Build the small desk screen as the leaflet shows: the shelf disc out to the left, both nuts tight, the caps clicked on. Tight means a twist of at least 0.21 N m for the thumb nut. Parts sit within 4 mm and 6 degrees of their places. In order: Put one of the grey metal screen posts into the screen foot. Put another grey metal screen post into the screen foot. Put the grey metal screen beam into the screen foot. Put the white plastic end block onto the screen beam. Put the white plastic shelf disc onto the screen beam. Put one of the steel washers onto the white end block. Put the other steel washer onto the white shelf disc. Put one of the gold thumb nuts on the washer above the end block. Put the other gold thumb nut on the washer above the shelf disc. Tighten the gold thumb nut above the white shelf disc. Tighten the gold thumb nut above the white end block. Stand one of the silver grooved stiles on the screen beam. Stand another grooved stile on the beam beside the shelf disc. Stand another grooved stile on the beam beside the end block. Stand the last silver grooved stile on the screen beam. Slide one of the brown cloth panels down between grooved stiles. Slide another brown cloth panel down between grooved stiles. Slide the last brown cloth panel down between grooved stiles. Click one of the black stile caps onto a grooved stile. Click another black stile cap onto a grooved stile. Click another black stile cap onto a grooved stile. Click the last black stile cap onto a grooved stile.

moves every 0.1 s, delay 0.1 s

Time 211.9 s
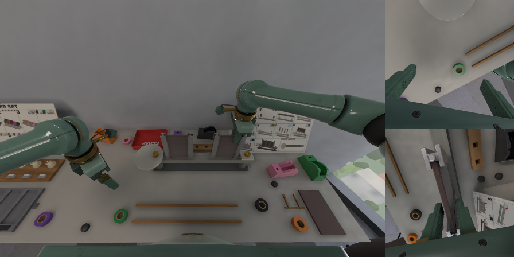C547 R544607336499600500500500600022e605547295 L425611300500600500571500429110e368559256 E500547

R503469498500501500500
R512464492500506500500
R524471484500512500500
R536487477500517500500
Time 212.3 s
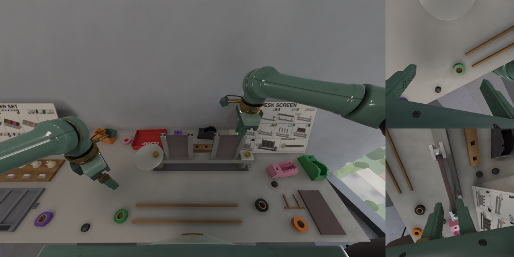C547 R548596334499600500506500600022e608541294 L426612300500600500571500429110e368559256 E500547

R543502472499519500500
R546513470499520500500
R545517470499520500500
R544520470499520499500
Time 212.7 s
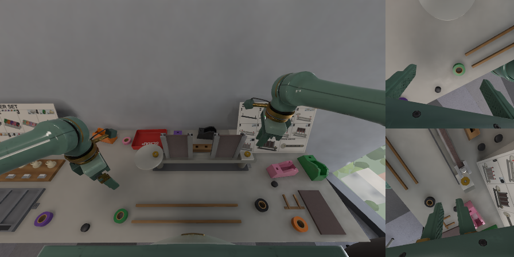C547 R565597323499600501532500595022e621539281 L425611300500600500571500429110e368559256 E500547

R543521471499519499540
R543522472500519499540
R543523472500519500540
R543524472500519500540
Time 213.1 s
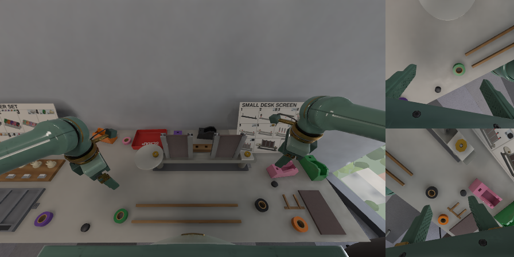C547 R581605312499600501554500584062e633542262 L425611300500600500571500429110e368559256 E500547

R542524472499519500537
R541525473499520499500
R541525473500519499500
R541526473500519499500
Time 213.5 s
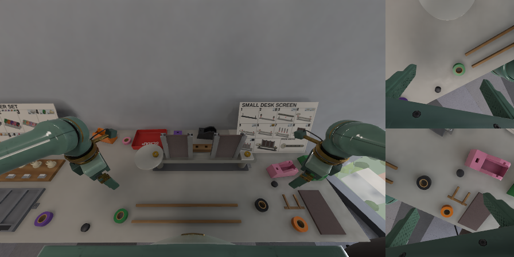C547 R600617300500600500578500563110e638542243 L425611300500600500571500429110e368559256 E500547

R541527473500519500500
R540528473500519500500
R540528474500519500500
R540528474500519499500
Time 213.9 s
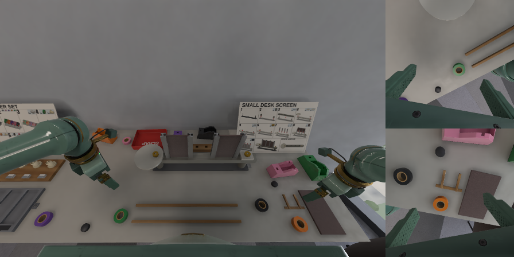C547 R617629288500600500592500540110e639540229 L425611300500600500571500429110e368559256 E500547

R539529474500520499500
R538531475500519500500e500501492
R536532477500518500500e501504496
R529527482500515499500
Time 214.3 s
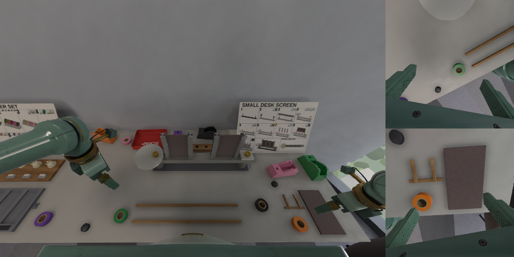C547 R633641278500600500599500513110e639538224 L425611300500600500571500429110e368559256 E500547

R520521487500512499500
R510512493
R503504497
hold
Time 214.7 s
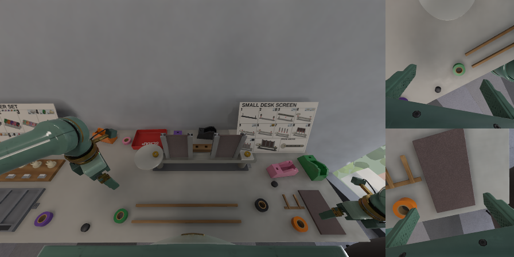C547 R640649273500600500600500499110e639540225 L425611300500600500571500429110e368559256 E500547

hold
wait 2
R499500500
R499500501
hold
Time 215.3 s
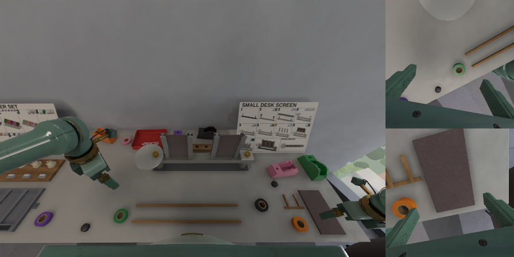C547 R640649273500600500600500499110e639540225 L425611300500600500571500429110e368559256 E500547

hold
hold
R501514500
R503529500
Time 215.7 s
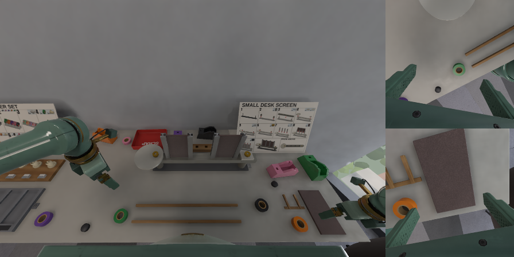C547 R640649274500600500600500499110e639540225 L425611300500600500571500429110e368559256 E500547

R503537501500499500500
R503536501
R502526500
R501516499
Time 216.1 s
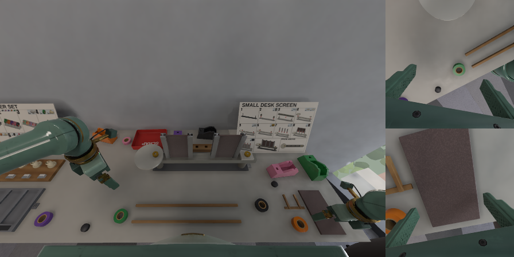C547 R641663274500600500600500500110e638546236 L425611300500600500571500429110e368559256 E500547

hold
hold
R500501500
hold
hold
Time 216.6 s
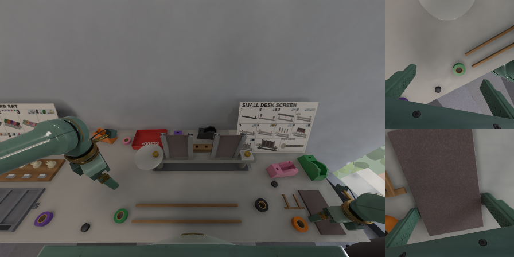C547 R641667274500600500600500500110e638548240 L425611300500600500571500429110e368559256 E500547

R500500500
R500500500500500500460
R500499500500500500460
R500499500500500500460
R500499500500500500490
R500500500500500500490
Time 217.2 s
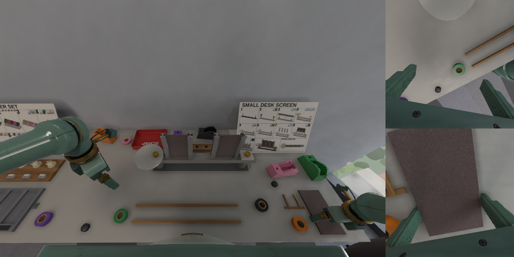C547 R641667274500600500600500500099e638548240 L425611300500600500571500429110e368559256 E500547

R500500500500500500490
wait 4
R500483500 L510491506500501500460
R500466501 L520482512500501500460
R497451509 L528470518500502500460
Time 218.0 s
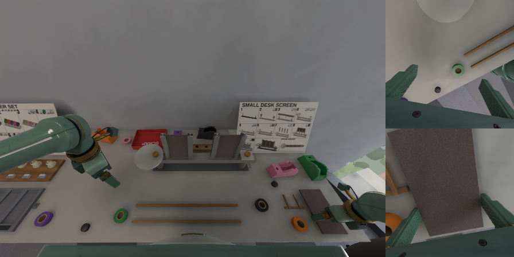C547 R641663274500600500600500500099e638547238 L428609301500600500570500429090e369559257 E500547

R494443517 L532462520500503500460
R490437520 L534457522500503500500
R485437519 L535456522500503501500
R478439517 L534455522500503500500
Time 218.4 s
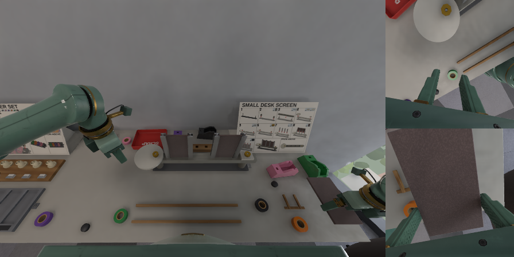C547 R639639280501600500600499500099e639539225 L441593310500600500568500426035e377557275 E500547

R470443517e499495488 L534454521500503500500
R461449518e499499499 L534454521500503500500
R454455520e501502511 L534454521500503500500e532456529
R448464521 L534455522500503500500e532453523
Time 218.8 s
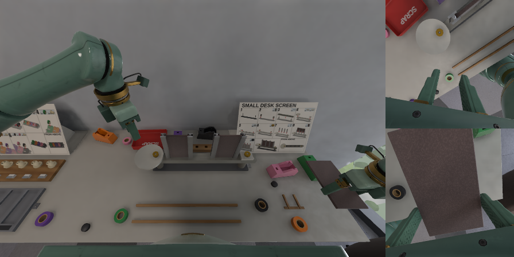C547 R625616288501600501600499500099e638536220 L456574319499600500564500423035e390543292 E500547

R445467524 L534454523501503499500
R442472525e501505523 L535456521501503499500e537458515
R441475526e498510552 L535456522500503500500
R441478528e493510561 L535458522500503500500
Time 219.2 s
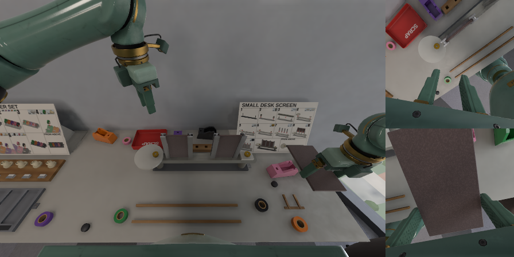C547 R606605296500600501600500500099e639539232 L468558326499600500561500421035e404525301 E500547

R442481529e488508564 L533464522501503499500
R442481530501499501500e482505563 L528476519501502499500
R441482530504498502500e477504559 L522486513
R440483532514496505500e481503543 L512495507
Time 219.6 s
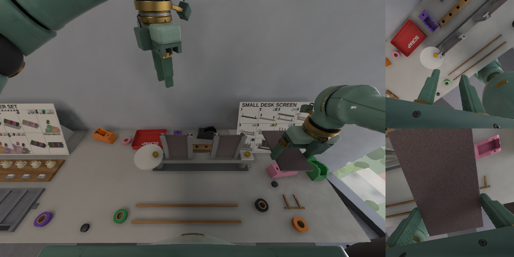C547 R579595309500600501600500500099e634541258 L483542335499600499558500419035e422512303 E500547

R440484534524493508500e485505529
R440484534531490510500
R439482534533489511500
R438482533534489512500
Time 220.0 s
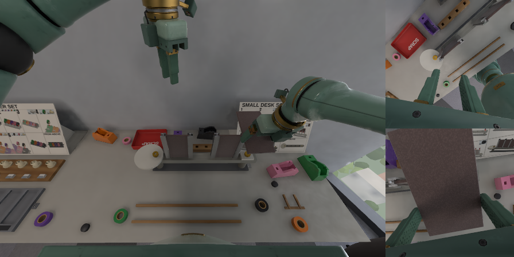C547 R557590322491596527599507510099e626544274 L485542337500600500558500419035e426512304 E500547

R438482532535489512500
R437482530535489512500
R436483527535489512500
R435483523535489512500
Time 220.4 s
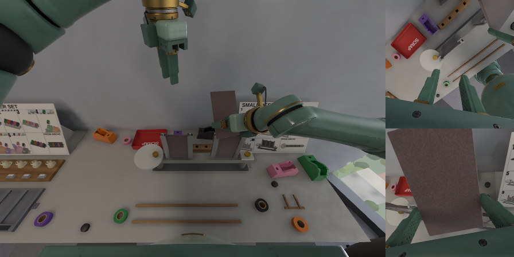C547 R531583335471571564595512530099e617554283 L485542337500600500558500419035e426512304 E500547

R434484518535489512500
R435487509534489511500e463544507
R439492500532489510500e463540502
R451496492527491508500e470534498
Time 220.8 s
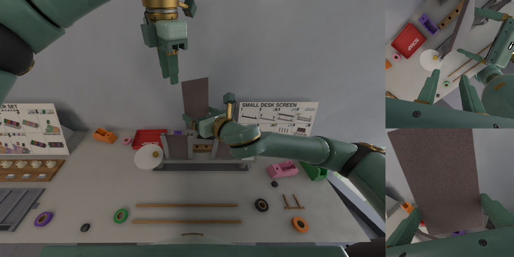C547 R504576344452529583587508548099e602571289 L485542337500600500558500419035e426512304 E500547

R467499489520494506500e479526495
R483501491511496503500
hold
hold
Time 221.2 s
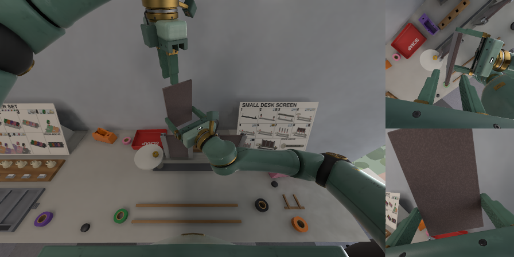C547 R489575341442500582582500558099e592582289 L485542337500600500558500419035e426512304 E500547

hold
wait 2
R501499499
L499499500
hold
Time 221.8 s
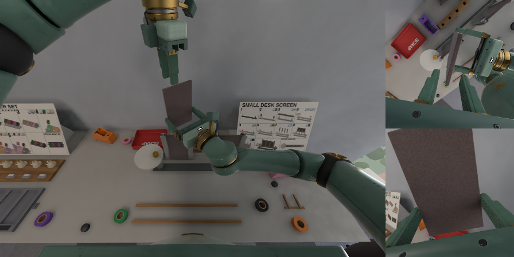C547 R489576341442500582582500558099e593582288 L485542337500600500558500419035e426512304 E500547

R500500499
hold
hold
L502512498500501500500
L503525498
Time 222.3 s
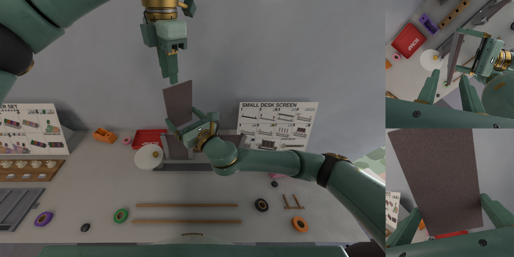C547 R489576340442500582582500558099e593582288 L485542337500600500558500419035e426512304 E500547

L502530499501501500500
L500526500
L500515499
L500505499
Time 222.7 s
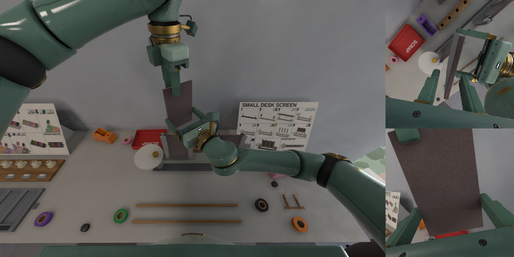C547 R489576340442500582582500558099e593582288 L485552337500600501557501418035e424520306 E500547

hold
hold
L500500499499500500466
hold
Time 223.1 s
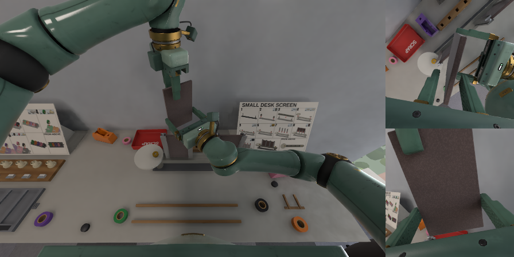C547 R489576340442500582582500558099e593582288 L485554337500600501557501418035e423521306 E500547

L500499499500500500500
hold
R500500499500500500500
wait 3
R500500499500500500514
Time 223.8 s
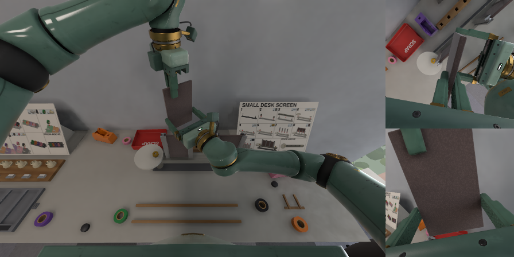C547 R489576340442500582582500558099e593582288 L485554336500600500557500418007e424521306 E500547

hold
hold
R500499500
R502499497
R506499492
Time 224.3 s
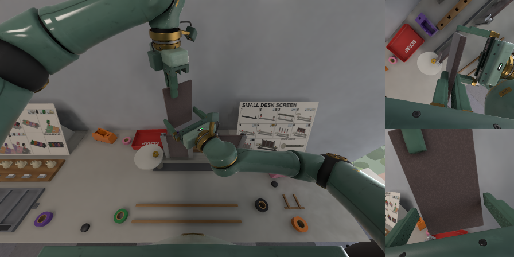C547 R489576340442500582582500558110e593582288 L485554337500600500557500418007e424521306 E500547

R507499490
R504499494
L500500500
hold
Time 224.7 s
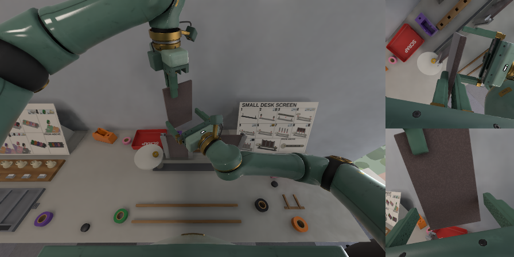C547 R491576338442500582582500558110e594583287 L485554337500600500557500418007e423521307 E500547

hold
R507497500497500498500 L500499499
R517496502493499494500
R534499508487498489500e535460503
